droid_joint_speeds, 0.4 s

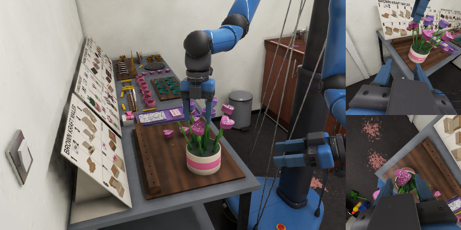R joints -38 54 45 2 -93 -14, 593 198 262, 7 9 -99, 79 -61 0, 57. L joints 57 5 90 70 -103 -89, 438 391 205, 66 -66 -36, -71 -71 0, 57. Torso joints 839. Base. Camera 899 829 660, -30 -83 -48, -93 37 -6

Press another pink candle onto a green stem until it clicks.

[0.00, 0.00, 0.06, 0.00, -0.05, 0.00, 0.40, 0.00, 0.00, 0.00, 0.00, 0.00, 0.00, 0.40, 0.000, 0.000, 0.000, 0.000]
